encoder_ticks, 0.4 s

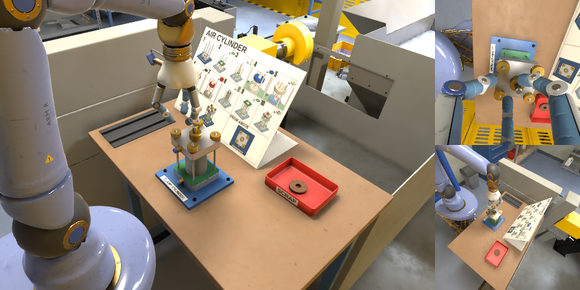R joints -14 2 0 110 0 68 42, 411 87 211, 0 0 -100, 88 -47 0, 35, tips 0 -26 146, 22 12 146, -22 13 147. Torso joints 503. Base. Camera 1 -407 646, 57 52 -64, 69 -72 3
1885,2068,2044,3300,2048,2822,2528,35,0,-26,146,22,12,146,-22,13,147,503,0,0,2048

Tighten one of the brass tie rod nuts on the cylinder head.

1873,2080,2056,3362,2049,2750,2563,35,0,-26,146,22,13,146,-22,13,147,503,0,0,2048
